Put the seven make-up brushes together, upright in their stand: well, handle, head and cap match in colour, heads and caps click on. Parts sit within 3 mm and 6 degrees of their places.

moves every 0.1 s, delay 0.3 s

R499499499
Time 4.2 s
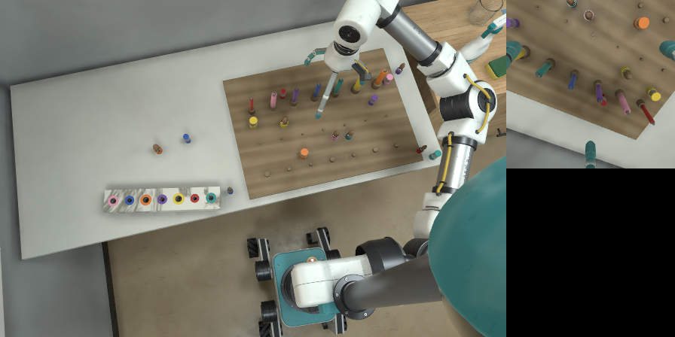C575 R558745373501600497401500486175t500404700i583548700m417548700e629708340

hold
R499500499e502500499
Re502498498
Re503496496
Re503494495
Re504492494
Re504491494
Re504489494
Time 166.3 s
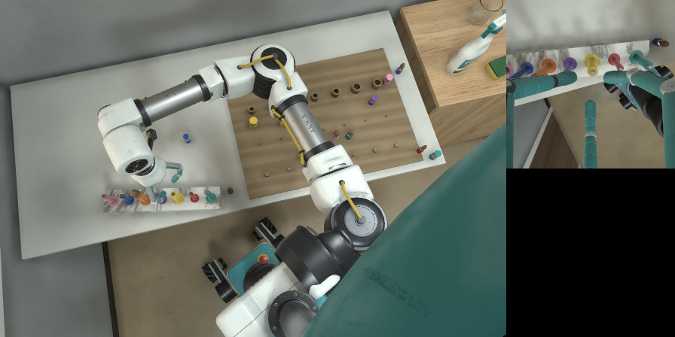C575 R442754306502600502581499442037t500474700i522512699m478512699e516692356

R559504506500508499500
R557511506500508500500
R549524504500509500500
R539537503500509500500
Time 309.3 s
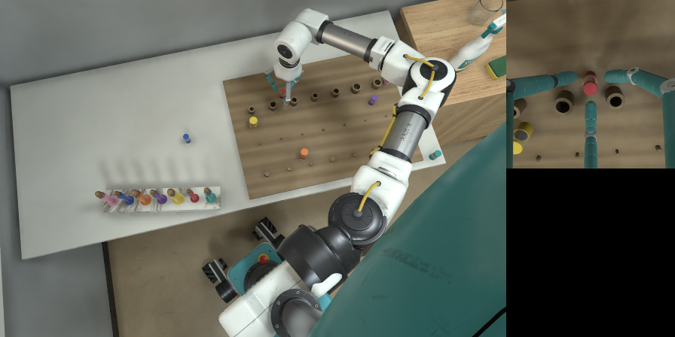C575 R524795393500600503591501459040t500474700i523513700m477513700e600697347

R500506499
R500503498
hold
hold
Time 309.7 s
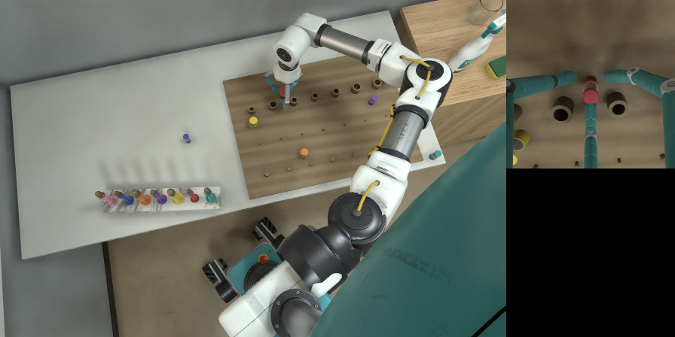C575 R524800394500600503591501459040t500474700i523513700m477513700e599698347

hold
Rt500503500i497499500m503498500
R500498499t500508500i492496500m508495500
Rt500512500i489494500m511494500
Rt500501499i498499499m502499499
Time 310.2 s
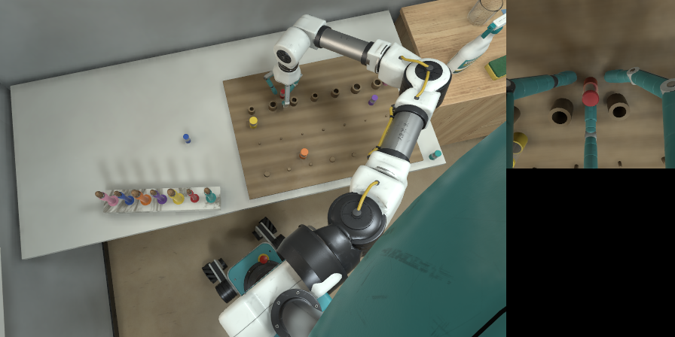C575 R524800393500600503591501459040t500474700i523513700m477513700e600699347

Rt500510497i487492495m513492495
Rt500503500i497498500m503498500
Rt500502501i498499501m502499501
Rt500505498i492496497m508495497
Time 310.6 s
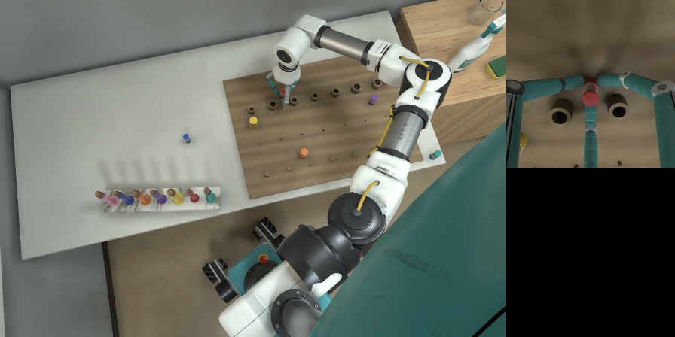C575 R524800394500600503591501459022t500482699i515509699m485509699e600699347

Rt500518492i475486487m525486487
Rt500528487i464479479m536479479
Rt500528488i463479479m537479479
Rt500528487i462478477m538479477
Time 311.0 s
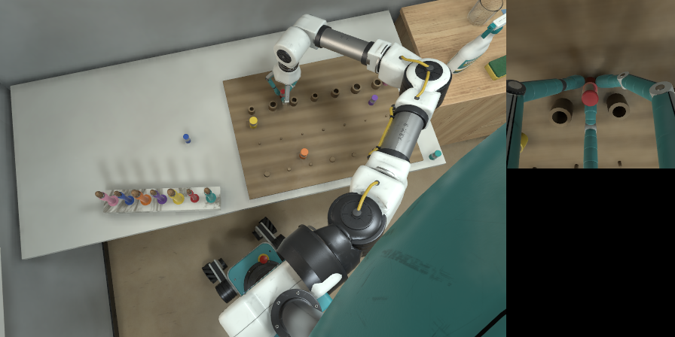C575 R524800394500600503591501459013t500486698i511506699m489506699e600699347

Rt500527488i462475477m540481477
Rt500524490i468476480m538485480
Rt500513495i480473486m530502489
Rt500510497i490479492m519505496
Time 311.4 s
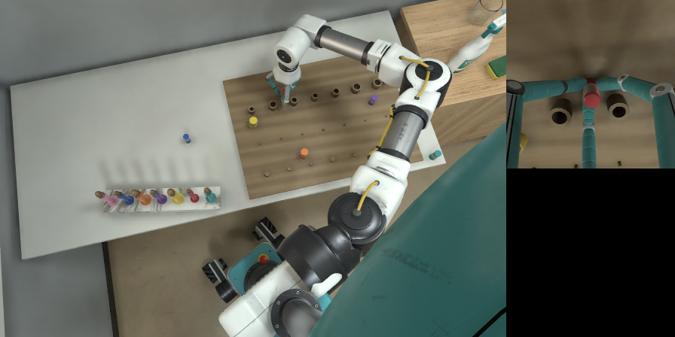C575 R524800394500600503591501459010t500489696i507509697m488502698e600699347

Rt500508498i492481493m516506497
R500497499t500507498i492482494m516507497
R500495499t500506498i493483494m514507497
R500492498t500504498i495484495m512508498
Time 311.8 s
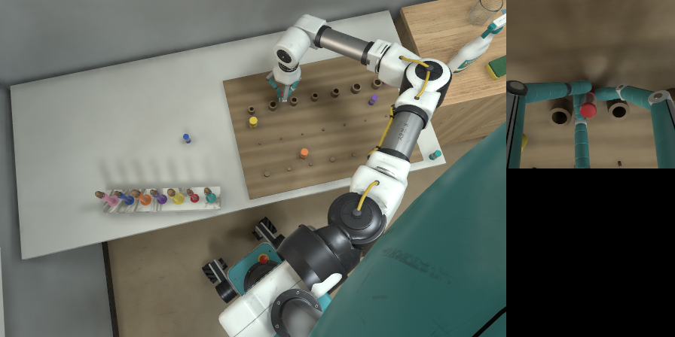C575 R524800394500600503591501459008t500494695i498512695m494488692e600699347

R501490498t500503499i495485496m511509499
R500487498t500502499i495486496m510509499
R500486499t500503499i492488495
R500485499i489489494
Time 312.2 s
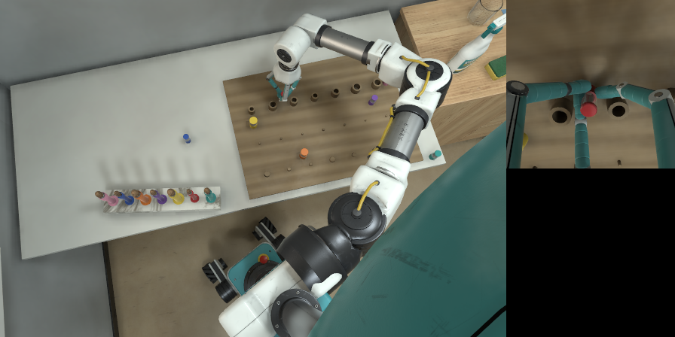C575 R524799394500600503591501459008t500494695i501511696m493489693e600698347

R500486499t500507499i492491496m514502497
R500489498t500508498i491490496m516501496
Rt500491504i512501505m496512505
Rt500492504i513502505m493509505
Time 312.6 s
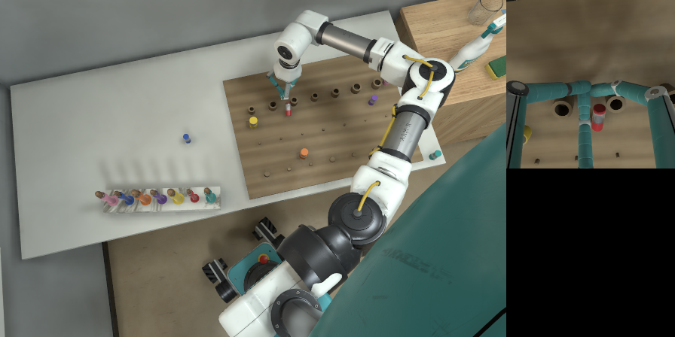C575 R524795394500600503591501459000t500495695i498504694m494494694e601697347

R500498499m494509504
Rm498504501
hold
hold
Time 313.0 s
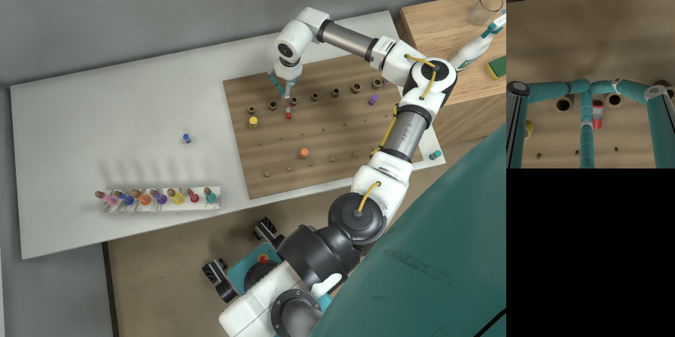C575 R524793393500600503591501459008t500488699i508505699m490503699e601697347

hold
R500498498500503500500
R500497498500506500500t500498500i502501500m498502500
R500497497500510500500t500492500i507504500m493504500
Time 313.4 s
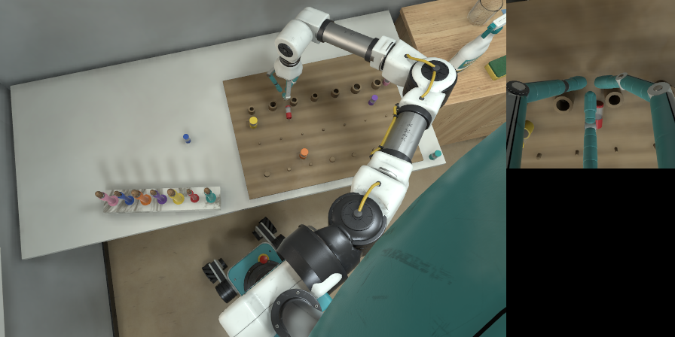C575 R524793394500600503591501459011t500488700i510506700m490506699e601697347

R500496496500513500500t500487500i512507500m488507500
R500496495500517500500t500487500i512507500m488507500
R500496494500520500500
R501496493500522500500
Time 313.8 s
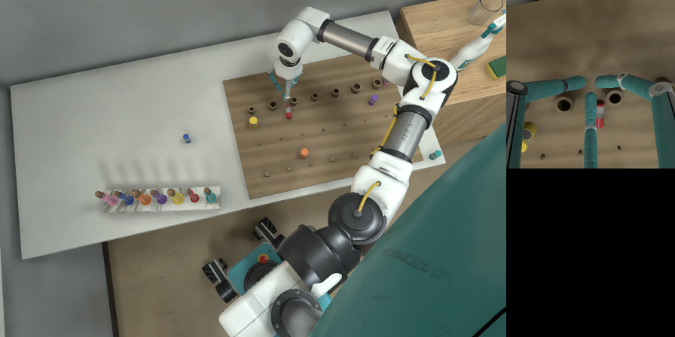C575 R525793394500600503588501452021t500482700i515509700m485508699e601696346

R501496493500523499500
R501496494500524499500
R501496494500524500500e502496499
R501496494500523500500
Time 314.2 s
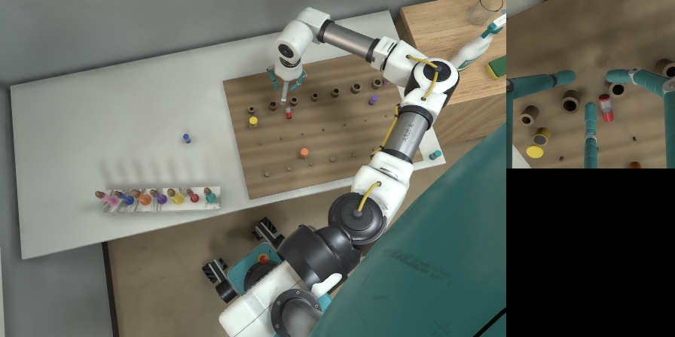C575 R525792393501600503574501433044t500472700i525514700m475514699e602696346

R501496494500523500500
R501497494500523500500
R501497494500523500500
R501497494500523500500
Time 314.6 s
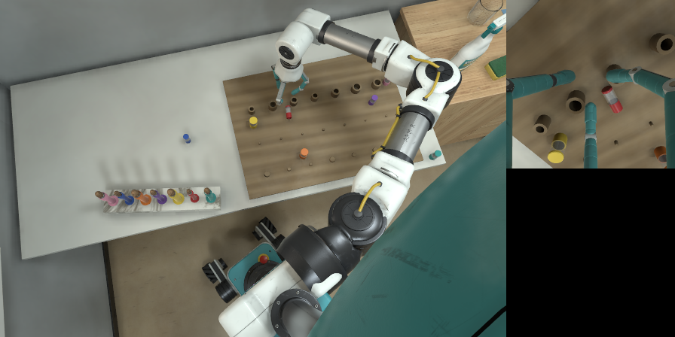C575 R526791392502600502552501415044t500472700i525514700m475514699e603695345

R501496493500523500500
R501497493500523500500
R501497494500523500500
R501497494500524500500
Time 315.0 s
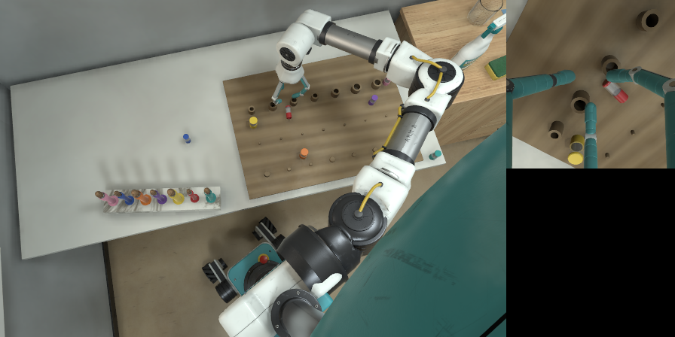C575 R527790391502600501527501404044t500472700i525514700m475514699e604695345

R501497494500524500500
R500497493500523500500
R500498493500523500500
R500498493500523500500
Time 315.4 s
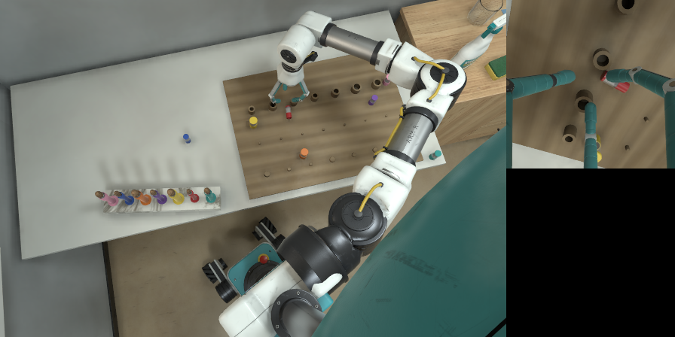C575 R528790389503600501499501400044t500472700i525514700m475514699e605695344

R501498494500523500500
R501498493500523500500
R501498493500523500500
R501499493500523500500
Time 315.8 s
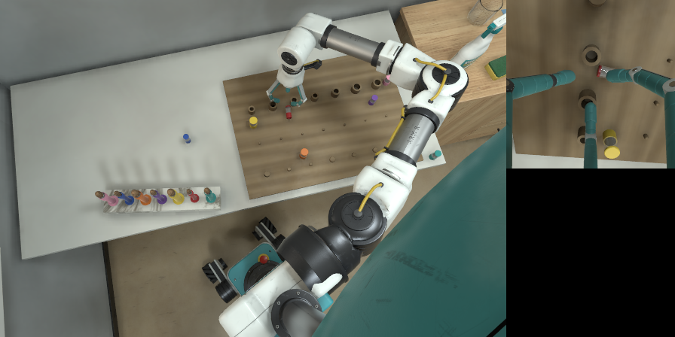C575 R529789387503600500472501404044t500472700i525514700m475514699e606695343

R501499494500523500500
R501499494500523500500
R501499494500524500500
R501500493500524500500
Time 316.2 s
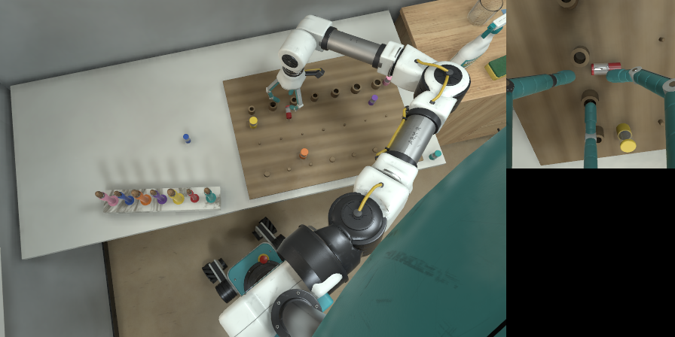C575 R531789385503600499447501415044t500472700i525514700m475514699e607695343

R501500493500523500500
R501500493500523500500
R501500494500523500500
R501501493500523500500
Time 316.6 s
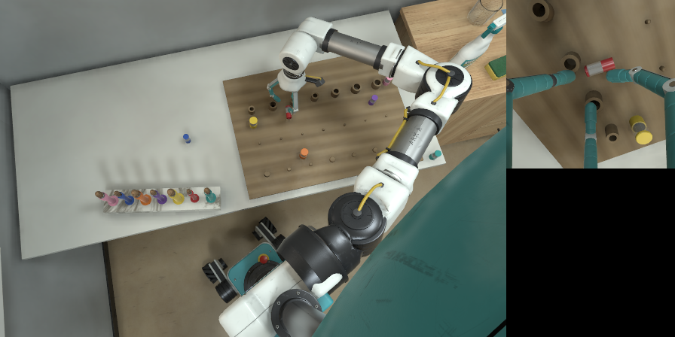C575 R532789383502600498425500434044t500472700i525514700m475514699e608695342

R501501493500523500500
R501501494500523500500
R500501495500523500500e502497499
R500501495500521500500
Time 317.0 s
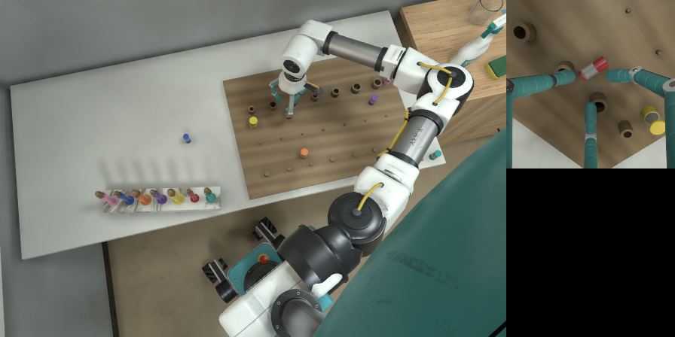C575 R533790381502600498410500457044t500472700i525514700m475514699e609695341

R500500495500518500500
R500500495500514500500
R501500496500510500500
hold
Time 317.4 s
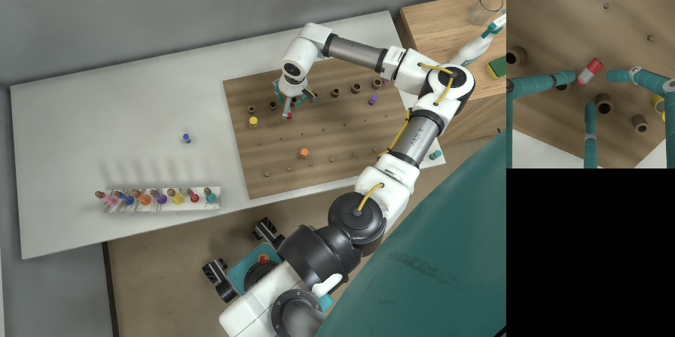C575 R533791379501600497402500482044t500472700i525514700m475514699e609694341

R500499498
R499498498500501500500
hold
hold
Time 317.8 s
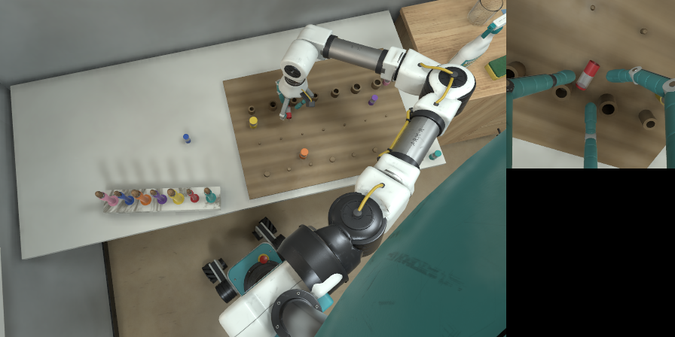C575 R534791377501600497400500493044t500472700i525514700m475514699e609694341

R500500499
R500502500
R499506500
R498508500
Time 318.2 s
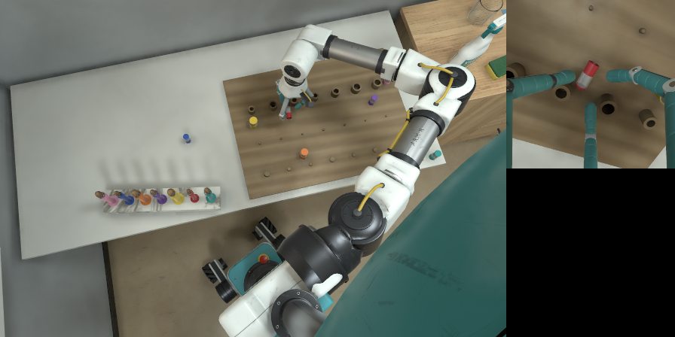C575 R533791377501600497400500494044t500472700i525514700m475514699e609694341

R498509500
R499509499
R500509499
R500509499
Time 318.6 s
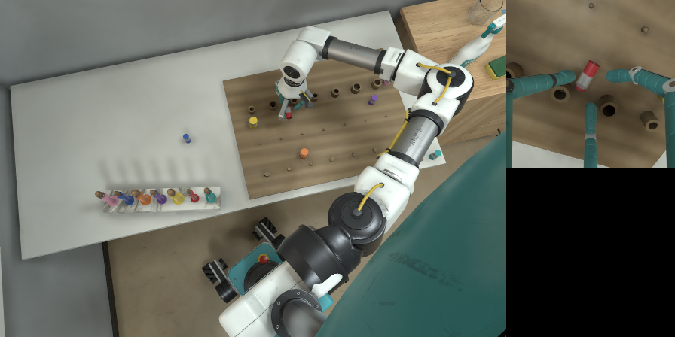C575 R533794378501600497400500494044t500472700i525514700m475514699e608695342

R500508499
R500509498
R501509498
R501509498
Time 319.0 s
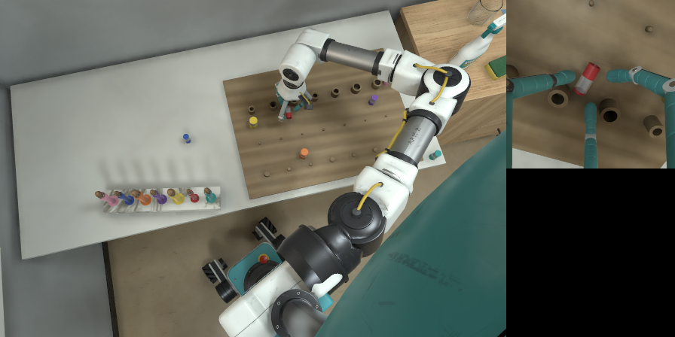C575 R533798378501600497400500494044t500472700i525514700m475514699e607696342

R500507499
R500505499
hold
hold
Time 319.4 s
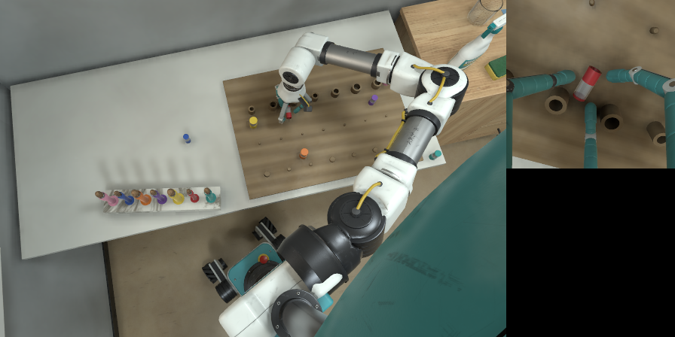C575 R533801378501600497400500494044t500472700i525514700m475514699e607697342

hold
R500500499
R500501499t500503500i498498500m502499500
Rt500505500i496497500m504498500
Rt500505500
Rt500505500i496498500m504498500
Rt500505500i496498500m504497500
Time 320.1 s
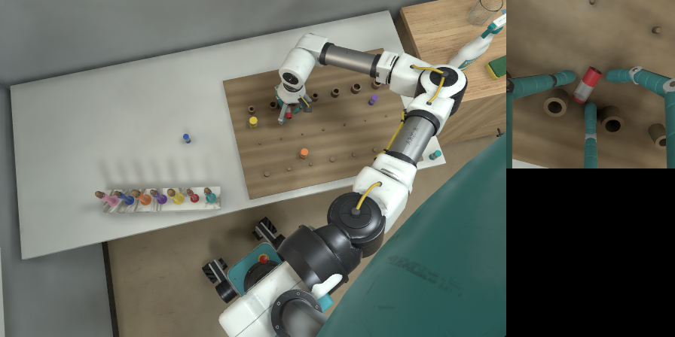C575 R533802378501600497400500494041t500474700i524514699m477514699e607697343

Rt500505500i496498500
Rt500505500i496498500m504497500
Rt500505500i496498500m504498500
R499501498t500506500i496498500m504498500
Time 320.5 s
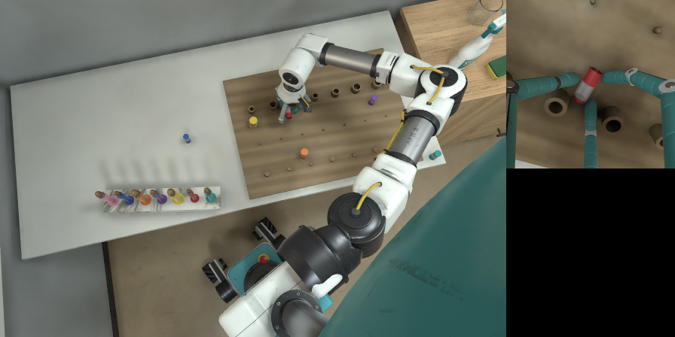C575 R534802378501600497400501494030t500479700i519511699m482511699e607697343

Rt500506500i496497500m504498500
Rt500501500i496497500m504497500
Ri496497500m500499500
Ri495497500m499500500
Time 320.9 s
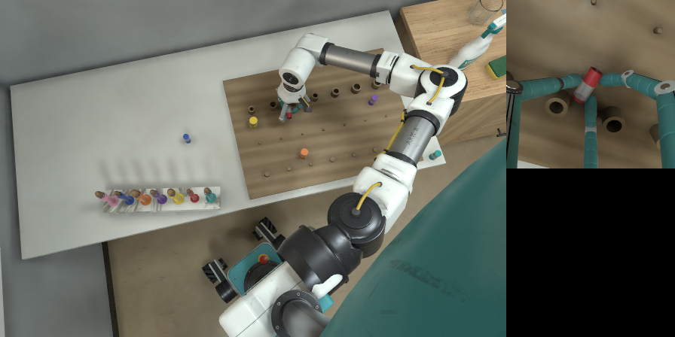C575 R534801378501600497400501494023t500482700i515509700m486509700e607697343

Ri495497500
Ri495497500
R500500499t500505498i496497498m505497498
R500498499t500510497i491495496m510494496
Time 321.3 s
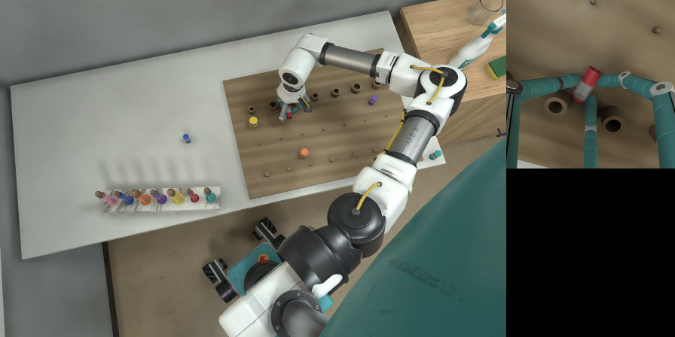C575 R533801378501600497400501494021t500480700i513507700m486509700e607697343

R500495499t500511496i490494495m511493496
R499492498i491493496
R499488498t500509497i497494498m504494498
R499487499i495493498m504495498
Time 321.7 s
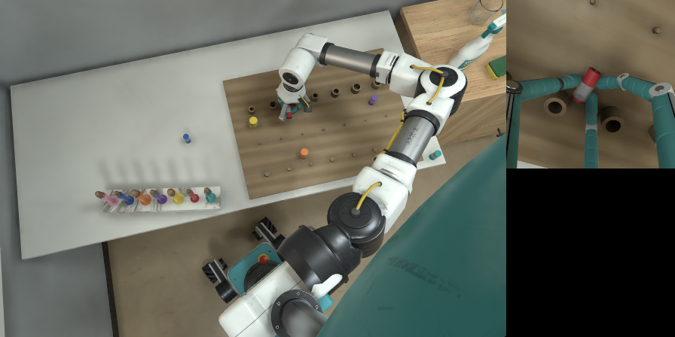C575 R533801378501600497400500494013t500482699i507507698m492508698e607697342

R500487499
R500488499
R500491498
hold
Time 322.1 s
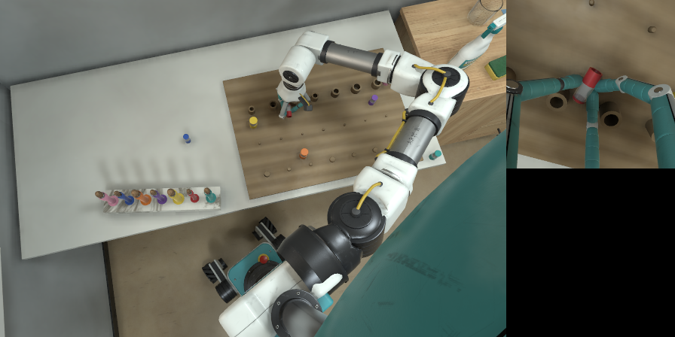C575 R533798378500600497400500494011t500483699i506507698m494507697e608696342

hold
hold
R500496499500498500500
R500493499500495500500
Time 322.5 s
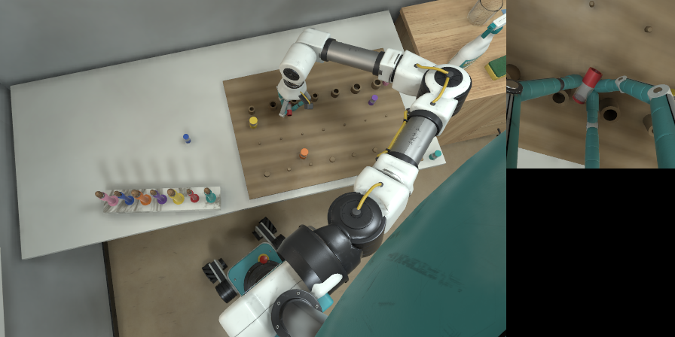C575 R533796378501600497400500494011t500483699i506507698m494507697e608696342

R500488499500492500500
R500484498500489500500
R500479498500486500500
R499475498500483500500
R499473498500481500500
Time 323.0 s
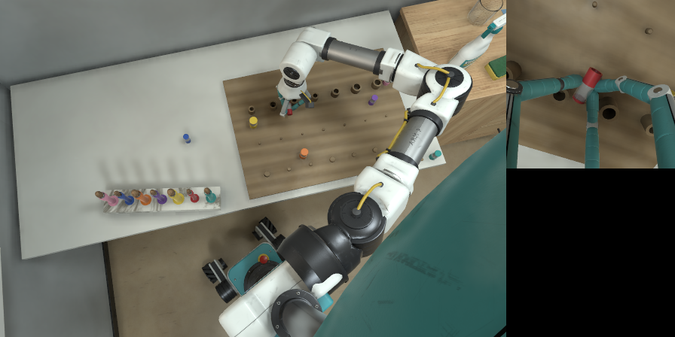C575 R533794378501600497401500487011t500483699i506507698m494507697e609695341

R498472498500480500500
R496472497500480500500
R494472496500481500500
R492474494500481500500
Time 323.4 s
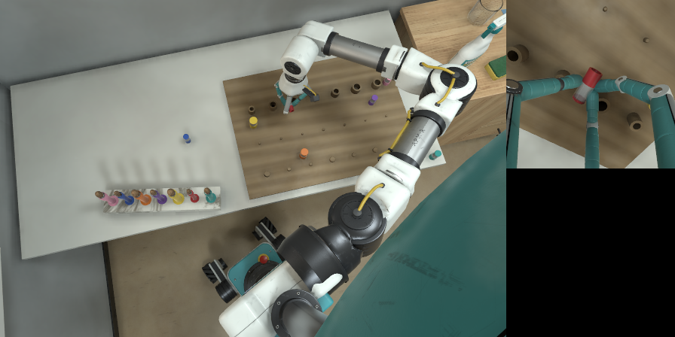C575 R533786378501600497405500468011t500483699i506507698m494507697e610693341

R489475493500481500500
R486478491500480500500
R483480490500480499500
R480483489500480500500e490496508
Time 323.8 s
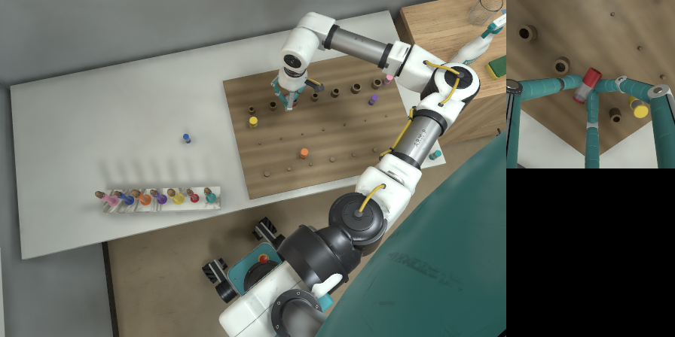C575 R530777378501600498415500447011t500483699i506507698m494507697e609692341

R478484489500481500500
R478487488500481500500
R478488487500481500500
R478489487500480500500
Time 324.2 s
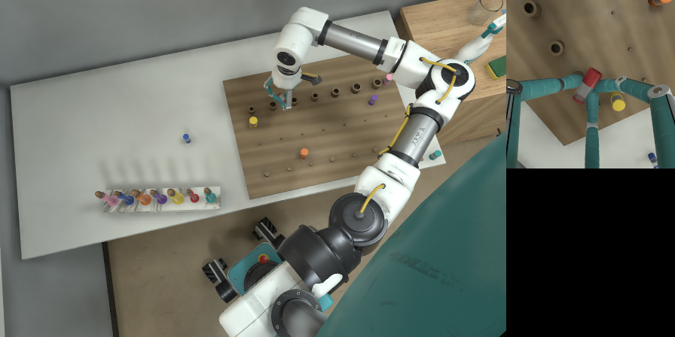C575 R524771376502600498430500428011t500483699i506507698m494507697e605691344

R477489487501480500500
R478489487501481502500
R478488487502481505500
R480488488503481509500
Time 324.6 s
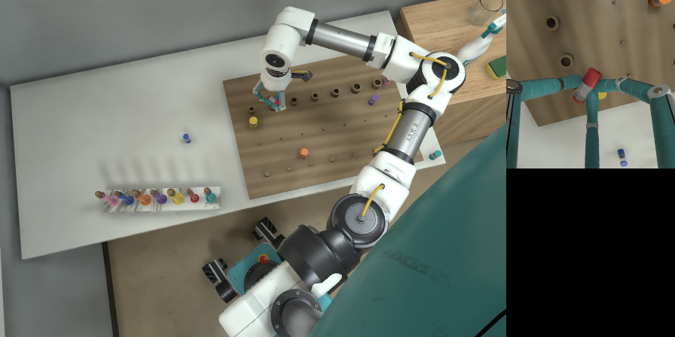C575 R516767373502600499448500414011t500483699i506507698m494507697e600691348

R481488488504480512500
R481489487504481514500
R481490487503481515500
R481490487502481515500
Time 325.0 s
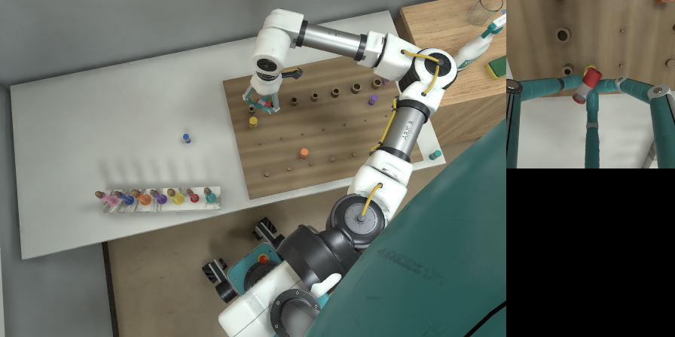C575 R507763369496600501469500405011t500483699i506507698m494507697e599691348

R481490488501480515500
R481490487500480516500
R481491487499480516500
R482492486498481516500
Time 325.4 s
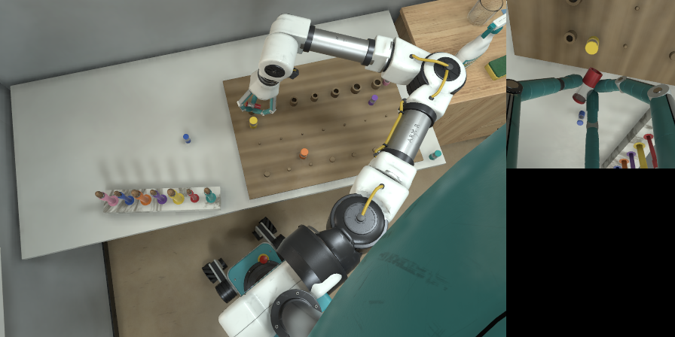C575 R498760366479598502492501400011t500483699i506507698m494507697e604691345

R481492486497481515500
R481493486496481515500
R481494486496481515500
R481495485495481515500
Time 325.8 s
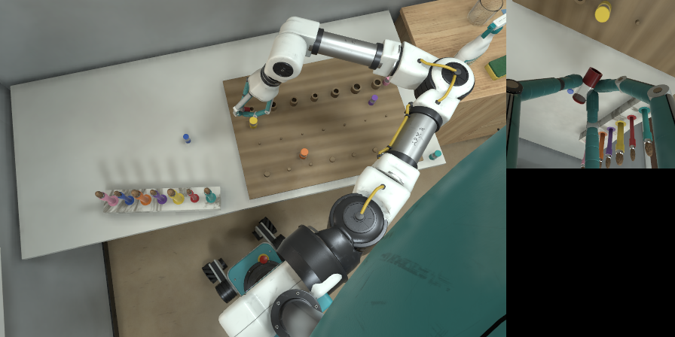C575 R490756361462592494516501401011t500483699i506507698m494507697e607692343

R482495485494481515500
R481496484493480514500
R481497483493480514500
R481498482492480513500e485511509
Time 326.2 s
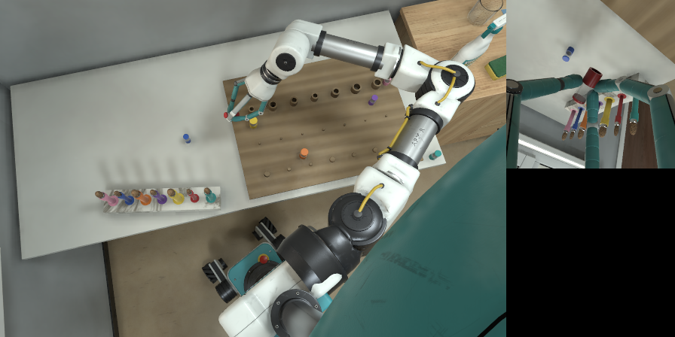C575 R482754355449584480537501407011t500483699i506507698m494506697e607694343

R482498482491481513500
R482499483490481512500
R482499483490481511500
R482500481489481511500
